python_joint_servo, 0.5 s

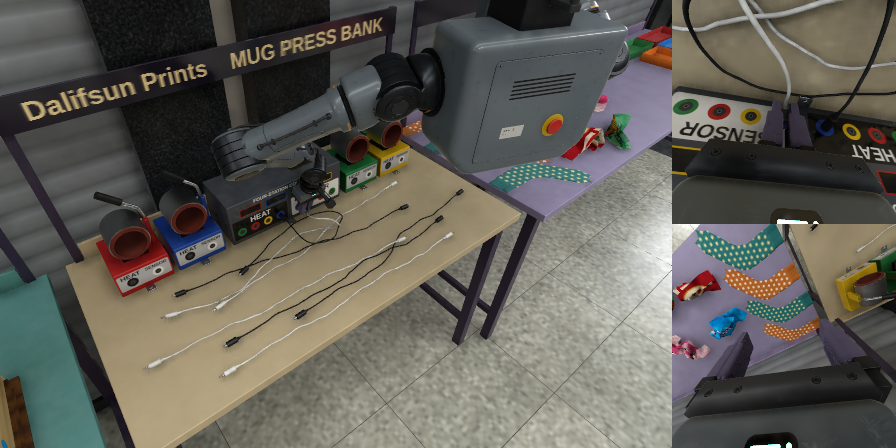R joints 134 -11 121 75 84 46 -144, 540 -374 1342, 0 0 -100, 0 100 0, 94. L joints 18 69 -60 114 -38 -47 125, 360 367 851, 33 12 -94, -34 94 0, 10. Torso joints 537. Base. Camera -694 587 1730, 71 -22 -66, -30 -95 0
right.servo_j([2.340, -0.198, 2.120, 1.309, 1.464, 0.812, -2.511])
right.gripper.move(0.094)
left.servo_j([0.315, 1.213, -1.050, 1.985, -0.670, -0.826, 2.176])
left.gripper.move(0.010)
torso.move(0.537)
base.move(0.000, 0.000, 0.000)

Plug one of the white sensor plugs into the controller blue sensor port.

right.servo_j([2.340, -0.195, 2.123, 1.304, 1.464, 0.813, -2.506])
left.servo_j([0.328, 1.206, -1.037, 1.968, -0.696, -0.817, 2.186])
left.gripper.move(0.000)
